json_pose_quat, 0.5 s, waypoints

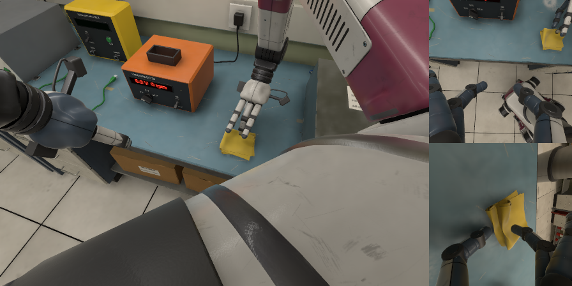R 434 -292 28, -34 46 -82, -49 66 58, 32, tips 0 -24 143, 23 103 129, 0 26 147, -23 101 131. L 427 46 192, 30 -32 -90, -72 -69 1, 45, tips 0 32 145, 23 -103 129, 0 -31 147, -23 -100 131. Camera 125 -32 504, 52 -26 -82, -45 -89 0
{"right": {"position": [0.434, -0.292, 0.028], "rotation": [0.094, 0.300, -0.905, -0.287], "gripper": 0.032, "thumb": [0.000, -0.024, 0.143], "index": [0.023, 0.103, 0.129], "middle": [0.000, 0.026, 0.147], "ring": [-0.023, 0.101, 0.131]}, "left": {"position": [0.427, 0.046, 0.192], "rotation": [0.091, 0.897, -0.383, 0.204], "gripper": 0.045, "thumb": [0.000, 0.032, 0.145], "index": [0.023, -0.103, 0.129], "middle": [0.000, -0.031, 0.147], "ring": [-0.023, -0.100, 0.131]}}

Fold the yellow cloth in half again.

{"right": {"position": [0.443, -0.306, 0.034], "gripper": 0.045, "thumb": [0.000, -0.038, 0.147], "middle": [0.000, 0.026, 0.146], "ring": [-0.023, 0.103, 0.128]}, "left": {"index": [0.023, -0.102, 0.130], "ring": [-0.023, -0.103, 0.128]}}
